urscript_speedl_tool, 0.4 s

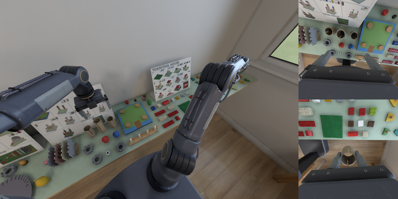R 467 483 501, 0 100 0, 83 0 56, 44. L -272 433 308, 0 100 0, 84 0 55, 110. Base. Head -33 48. Camera 693, 0 74 67, 100 0 0

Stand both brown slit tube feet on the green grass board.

speedl(in_tool([0.000, -0.001, 0.000, 0.00, 0.00, 0.00]), a=5) # right
rq_move(158) # right
speedl(in_tool([0.000, -0.001, 0.000, 0.00, 0.00, 0.00]), a=5) # left
rq_move(0) # left
set_base([-0.008, -0.231, -0.113])
set_head([0.00, 0.00])
